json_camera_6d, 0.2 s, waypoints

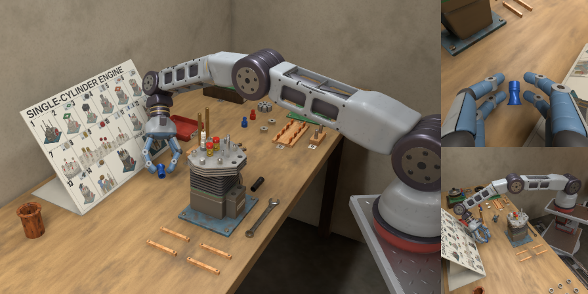R -171 61 1314, 6 98 -18, -97 1 -26, 31, tips 18 -24 146, 18 23 147, -18 23 146, -18 -23 146. Base. Camera 761, 0 -86 -52
{"arm": {"position": [-0.171, 0.061, 1.314], "rotation": [0.250, -0.192, -0.949, -0.967, 0.008, -0.256], "gripper": 0.031, "thumb": [0.018, -0.024, 0.146], "index": [0.018, 0.023, 0.147], "middle": [-0.018, 0.023, 0.146], "ring": [-0.018, -0.023, 0.146]}, "base": [0.000, 0.000, 0.000]}

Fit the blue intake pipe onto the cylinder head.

{"arm": {"position": [-0.171, 0.062, 1.315], "rotation": [0.250, -0.191, -0.949, -0.967, 0.007, -0.256], "gripper": 0.031, "thumb": [0.018, -0.023, 0.146], "index": [0.018, 0.023, 0.147], "middle": [-0.018, 0.023, 0.146], "ring": [-0.018, -0.023, 0.146]}, "base": [0.000, 0.000, 0.000]}
